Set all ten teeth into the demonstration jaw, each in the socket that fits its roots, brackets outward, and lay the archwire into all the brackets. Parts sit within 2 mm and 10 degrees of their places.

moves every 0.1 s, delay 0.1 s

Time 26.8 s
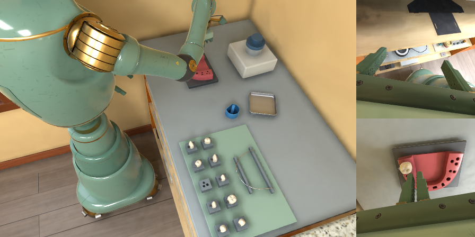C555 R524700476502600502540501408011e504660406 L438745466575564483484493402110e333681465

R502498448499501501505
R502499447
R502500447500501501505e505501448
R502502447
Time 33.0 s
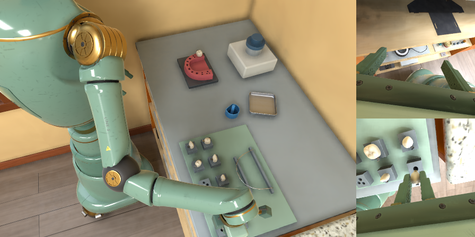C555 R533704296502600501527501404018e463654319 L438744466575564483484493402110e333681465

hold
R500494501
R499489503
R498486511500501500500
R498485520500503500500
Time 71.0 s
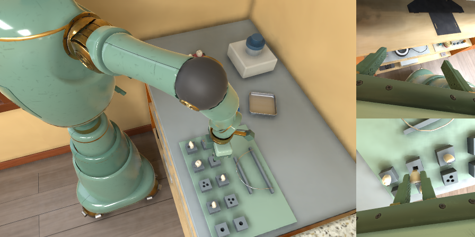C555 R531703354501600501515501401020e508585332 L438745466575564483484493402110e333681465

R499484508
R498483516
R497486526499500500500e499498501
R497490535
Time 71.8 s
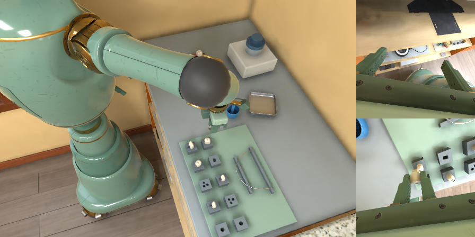C555 R528694381502600500514499401020e511590334 L438745466575564483484493402110e333681465

R494499549500500500500
R493500550
R492500548
R491501546e504570521
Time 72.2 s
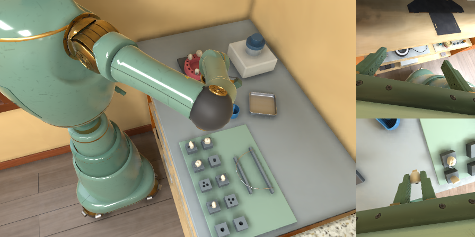C555 R525694402501600500514500401020e515617337 L438745466575564483484493402110e333681465

R490501547500500499500
R490501548
R490501548
R489501548
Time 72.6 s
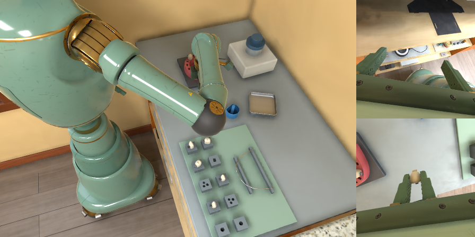C555 R520695422501600499513499401020e517640353 L438745466575564483484493402110e333682465

R489501548
R490501548
R490501547500501500500
R490501546e496514547
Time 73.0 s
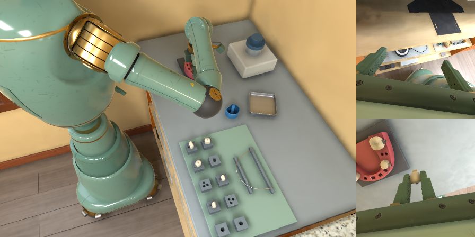C555 R515695444501600499513499401020e518649375 L438745466575564483484493402110e333682465

R490502545
R490503543
R492504538
R493507531
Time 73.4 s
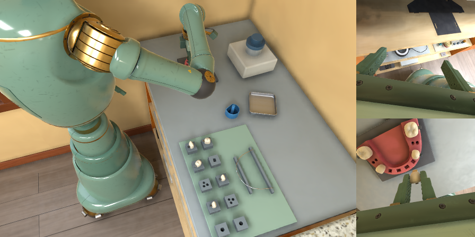C555 R511697462502600498513498401020e515652394 L438745466575564483484493402110e333681465

R495510521
R498512513
R500511506
R500508502
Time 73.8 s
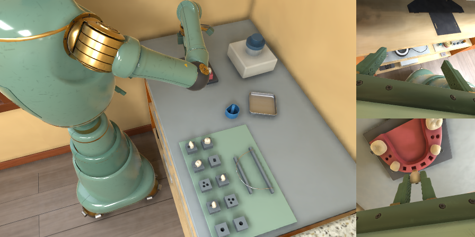C555 R510701469501600499513499401020e511655400 L438745466575564483484493402110e333681465

R500504500
hold
hold
R500503500
R500506500
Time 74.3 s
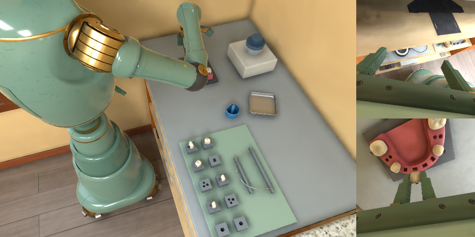C555 R510702469502600499513499401020e510656400 L438744466575564483484493402110e333681465

R500508500
R500508500e494507499
R500508500
R500509500500500499500
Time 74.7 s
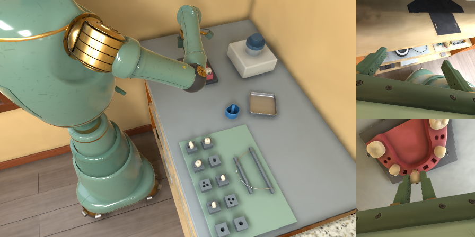C555 R510706470501600499513499401020e508658400 L438744466575564483484493402110e333681465

R501508500
R500506500
R500505500
R500504500
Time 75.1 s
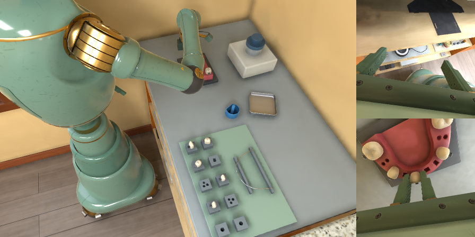C555 R510709470502600499513499401020e507659400 L438745466575564483484493402110e333681465

hold
hold
R500501500500500500515
R500501500500500500512
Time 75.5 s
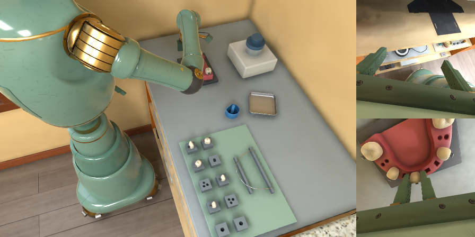C555 R510710470502600499513499401023e507659400 L438744466575564483484493402110e333681465

hold
R500500500
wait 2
R500494500501500500500
R500487499
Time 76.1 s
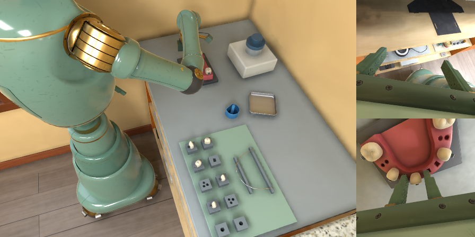C555 R510710470502600499513499401032e507659400 L438745466575564483484493402110e333681465

R501480496501500500500
R503477490501499500500
R505480476501497501500
R508487462500496501505
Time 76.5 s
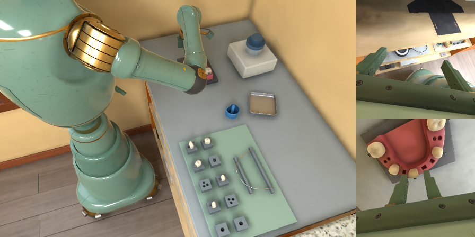C555 R511701467502600502514501401032e512655394 L438745466575564483484493402110e333681465

R510494453500496500500
R511499450499495500497e505493451
R511499449499495501500
R510498448499495501500
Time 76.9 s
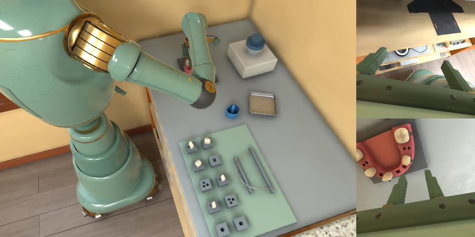C555 R516699447502600502521501402034e516652373 L438744466575564483484493402110e333681465

R511498447499494500500
R512498447500494500500
R511498446500495500500e496470449
R509498446499495501505
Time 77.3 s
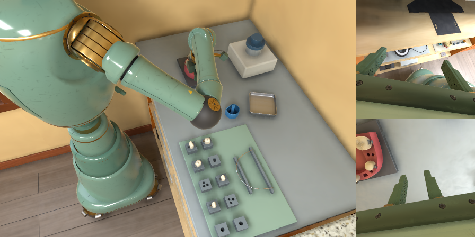C555 R521698424502600502529502404034e515640350 L438744466575564483484493402110e333681465

R508499446499495501500
R507500447499495500497
R503501449499495500500
R499501451500494500500
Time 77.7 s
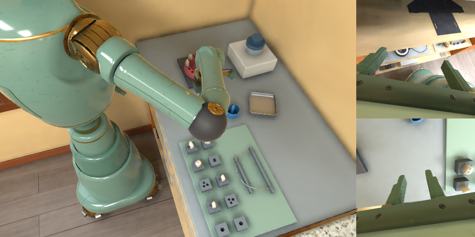C555 R525698401502600501536501407036e515613335 L438744466575564483484493402110e333681465

R490501452500494500500
R482501453500495500500
R476502456500496501500
R474504462500496501500
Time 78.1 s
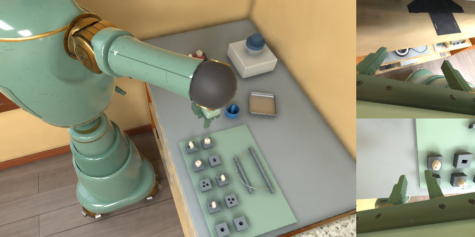C555 R520699380502600501544500410036e513586338 L438745466575564483484493402110e333681465

R478507471500497500500
R483510479500498500500
R490512489
R496513497
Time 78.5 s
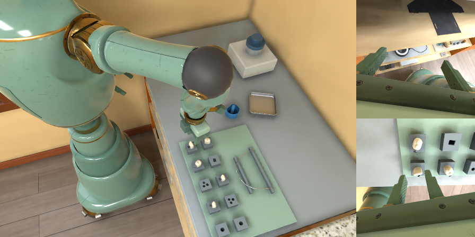C555 R511703369501600502548501412036e511585336 L438744466575564483484493402110e333681465

R500509500
hold
hold
R499499500
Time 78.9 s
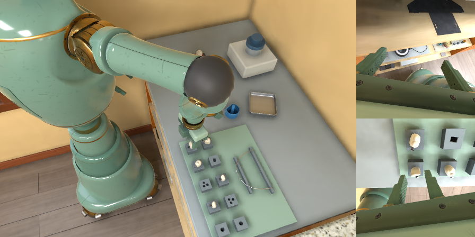C555 R511706368501600502548501412036e512588336 L438744466575564483484493402110e333681465

hold
R500500500500499500503
R501504500
R500507499500500500494
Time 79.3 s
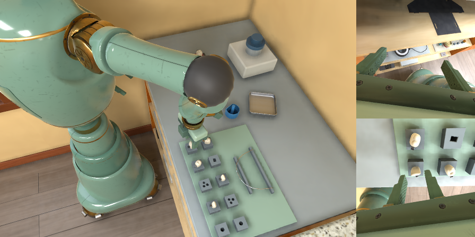C555 R511706368501600502548501412039e512589335 L438744466575564483484493402110e333681465

R500508499
R500509500
R500507500
R500504500
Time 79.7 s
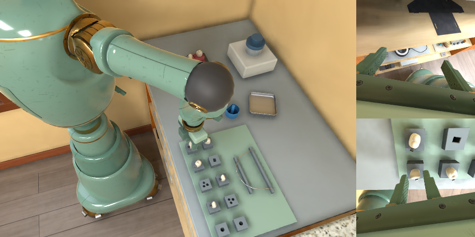C555 R511710368501600502548501412030e513593335 L438744466575564483484493402110e333681465

R499502500
hold
hold
R500499500500501500470
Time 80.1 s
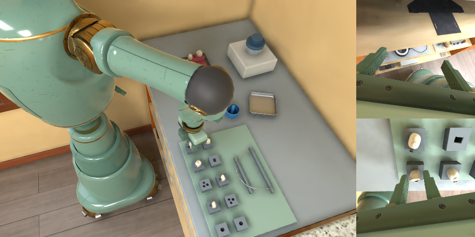C555 R511711368501600502548501412030e513594335 L438744466575564483484493402110e333681465

hold
R500500500500500500500
hold
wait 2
R500496500
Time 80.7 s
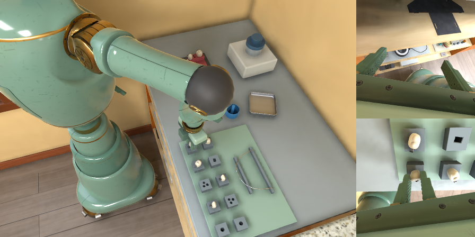C555 R511711368501600502548501412020e513593335 L438744466575564483484493402110e333681465

R500492500
R500487500
R499484500
R499484500
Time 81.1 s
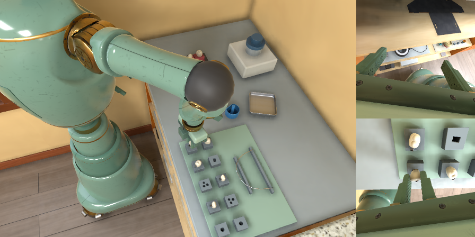C555 R511706368501600502548501412020e512588336 L438744466575564483484493402110e333681465

R499487500
R500492500
hold
hold
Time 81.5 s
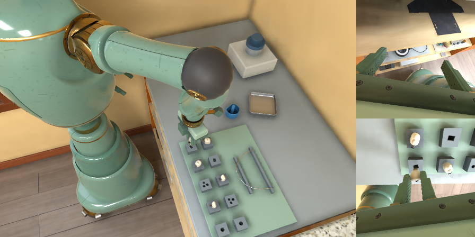C555 R511702368501600502548501412020e511584337 L438745466575564483484493402110e333681465

hold
Re498502495
Re496504492
Re495504492
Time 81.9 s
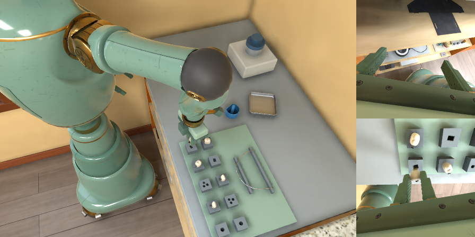C555 R511702368501600502548501412020e510585335 L438744466575564483484493402110e333681465

R499499500e495503493
R500493501
R501487502
R503483504
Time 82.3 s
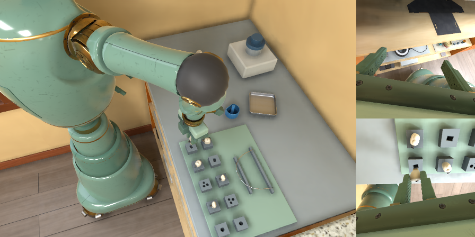C555 R511699368501600502548501412020e508583334 L438744466575564483484493402110e333681465

R506481509
R512483517
R517486524
R521489532
